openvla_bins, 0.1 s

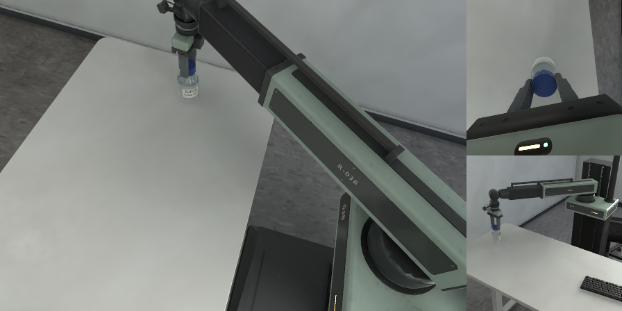R -140 -272 976, -11 49 87, 32 -81 50, 45. Camera 854, 11 -49 -86

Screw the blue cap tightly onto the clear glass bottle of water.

128 128 128 128 128 128 88
